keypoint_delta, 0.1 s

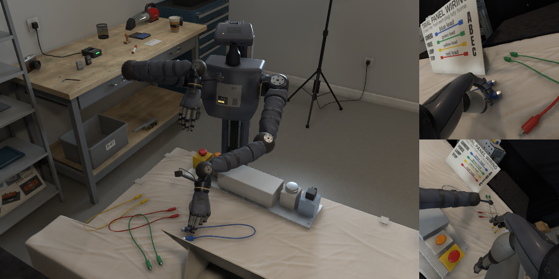R -63 799 1348, 0 100 0, -27 0 -96, 96, tips 15 -12 123, 21 106 124, 4 106 125, -13 107 122, -28 104 102. L -75 1065 1005, -29 94 -17, -13 14 98, 6, tips 15 -45 123, 24 -67 125, 7 -66 125, -10 -41 57, -21 -41 52. Base. Camera 1081, 0 55 83, 100 0 0

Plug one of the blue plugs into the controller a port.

R500500500 L501483500501500494499501507t504469483i498517495m499517492r500500500l500499499 B500500500
